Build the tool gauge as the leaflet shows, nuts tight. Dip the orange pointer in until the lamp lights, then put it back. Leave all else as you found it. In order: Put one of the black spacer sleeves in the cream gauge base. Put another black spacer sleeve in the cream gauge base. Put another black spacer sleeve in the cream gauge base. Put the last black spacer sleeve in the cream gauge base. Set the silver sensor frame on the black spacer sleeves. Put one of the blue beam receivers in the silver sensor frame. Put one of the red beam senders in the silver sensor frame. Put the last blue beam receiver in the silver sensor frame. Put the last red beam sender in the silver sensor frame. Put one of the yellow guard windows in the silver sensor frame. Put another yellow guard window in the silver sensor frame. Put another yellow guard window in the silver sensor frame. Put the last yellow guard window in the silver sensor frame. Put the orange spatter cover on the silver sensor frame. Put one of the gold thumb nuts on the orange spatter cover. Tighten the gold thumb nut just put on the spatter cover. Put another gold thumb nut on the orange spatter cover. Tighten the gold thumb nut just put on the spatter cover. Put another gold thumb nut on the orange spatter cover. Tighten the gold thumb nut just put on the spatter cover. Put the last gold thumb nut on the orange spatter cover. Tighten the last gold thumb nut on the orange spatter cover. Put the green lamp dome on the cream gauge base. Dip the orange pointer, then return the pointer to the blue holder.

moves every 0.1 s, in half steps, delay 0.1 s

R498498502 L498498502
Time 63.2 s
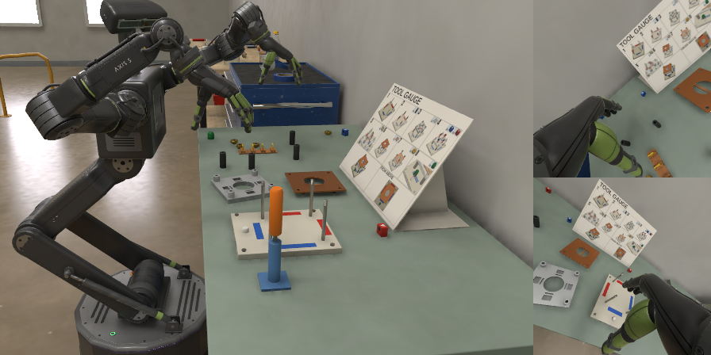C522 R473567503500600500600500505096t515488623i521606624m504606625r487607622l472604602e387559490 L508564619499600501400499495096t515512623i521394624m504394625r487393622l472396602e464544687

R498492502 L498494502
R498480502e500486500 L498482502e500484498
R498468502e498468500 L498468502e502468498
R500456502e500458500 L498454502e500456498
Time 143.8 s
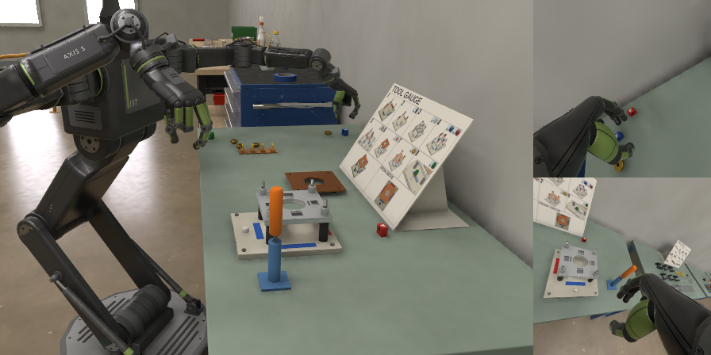C522 R460563466500600499590500457041t515519624i524575625m506575626r490540566l479539560e374545446 L570602667499600500405499470040t515481624i524426625m506426625r490460566l479461560e474552684

L515518568502484500500
L507522539502490498500
L503522516500494498500
L500514502
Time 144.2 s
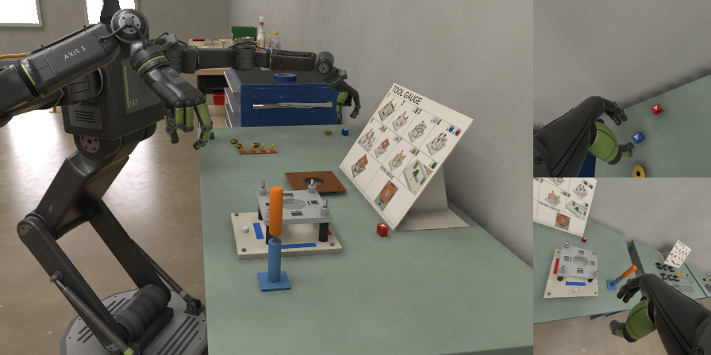C522 R460563466500600499590500457041t515519624i524575625m506575626r490540566l479539560e374545446 L574607682499600500409499459040t515481624i524426625m506426625r490460566l479461560e476554682

hold
hold
hold
hold
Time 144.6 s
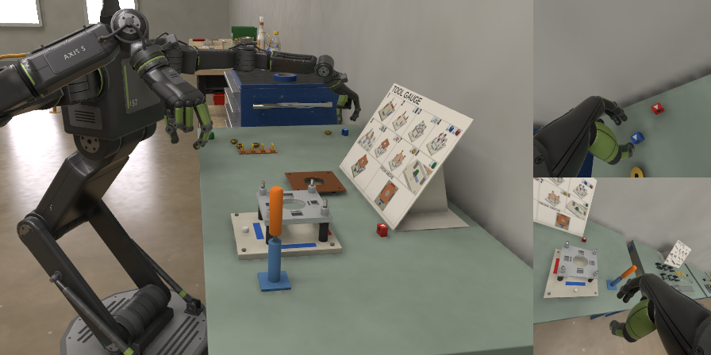C522 R460563466500600499590500457041t515519624i524575625m506575626r490540566l479539560e374545446 L575609682499600500409499458040t515481624i524426625m506426625r490460566l479461560e476555681

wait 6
Lt500501500i500498500m500501500
Lt500507501i498491501m499509497
Lt500518501i496480501m499522480
Lt500526500i494477500m500529460
Lt500524498i494481498m501520455
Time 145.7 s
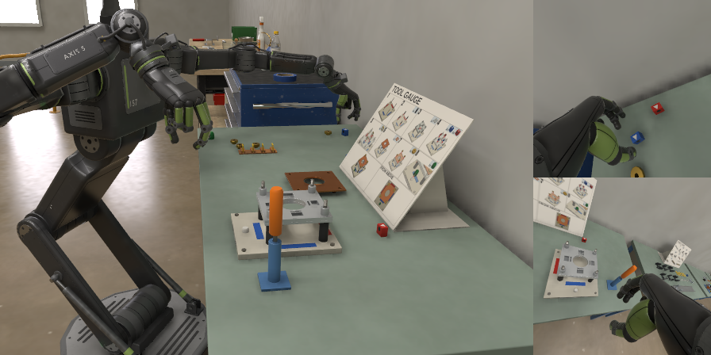C522 R460563466500600499590500457041t515519624i524575625m506575626r490540566l479539560e374545446 L575609682499600500409499458050t515492626i521411627m505443613r490460566l479461560e476555681

Li495488497m501508471
Lm501502490
Lm500500497
Lm500500498
L496500499t500485501i500511501
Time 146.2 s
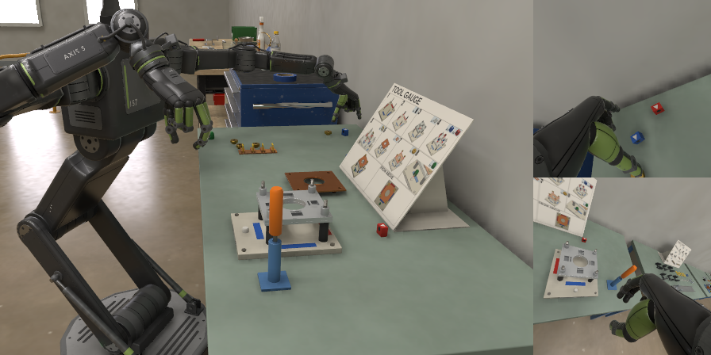C522 R460563466500600499590500457041t515519624i524575625m506575626r490540566l479539560e374545446 L575609682499600500409499458070t515511623i515395624m506457576r490460566l479461560e476555681

L495506497502498500500
L493514497502496500500t500487501i500514501
L493520495500496500500t500490500i500513500
L493524495500496500500t500488500i500513500
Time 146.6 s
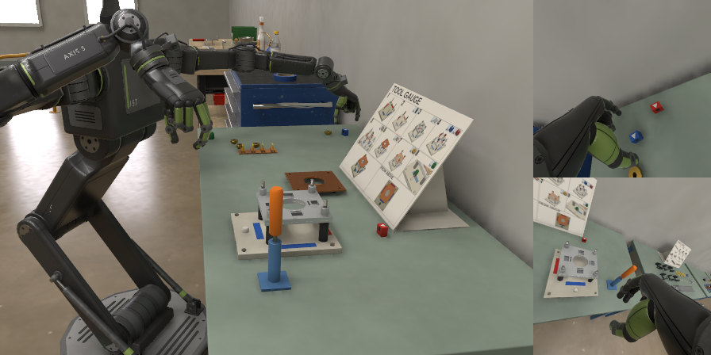C522 R460563466500600499590500457041t515519624i524575625m506575626r490540566l479539560e374545446 L574610682500600501410500457052t515498625i515406625m506457575r490460566l479461560e476555682

L495522497500496500500t500489500i500512500
L496520499t500490500i500512500
L496518499t500492500i500505500
L498514498t500498500i500505500
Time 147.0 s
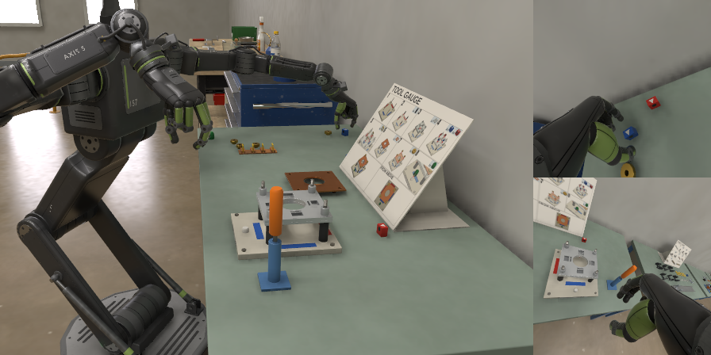C522 R460563466500600499590500457041t515519624i524575625m506575626r490540566l479539560e374545446 L574616681499600501411500454030t515485625i515423625m506457574r490460566l479461560e476557681

L498510500t500498500
L498504500i500504499
L498500500t501490498i501510498m500500498r500500498l500499498
Lt500496499i500504500m500500499r500500499l501500500
